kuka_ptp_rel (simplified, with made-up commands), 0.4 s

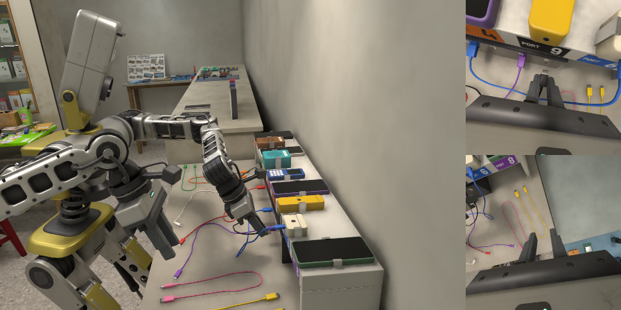R joints 132 74 -110 110 99 -86 23, 437 -343 235, 36 7 -93, 20 -98 0, 27. L joints 91 -4 -95 67 64 -85 89, 558 -54 88, 48 14 -87, 27 -96 0, 15. Torso joints 331. Base. Camera 687 -812 610, -23 90 -37, 97 23 -6

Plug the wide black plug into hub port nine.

R: PTP_REL {A1 -0.33, A2 0.28, A3 -0.24, A4 0.39, A5 -0.36, A6 0.48, A7 0.09}
L: PTP_REL {A1 -2.32, A2 -0.75, A3 -1.95, A4 -3.57, A5 -0.73, A6 3.47, A7 -1.10}
L: GRIP(0.0)
SET_torso({t1 3.9})
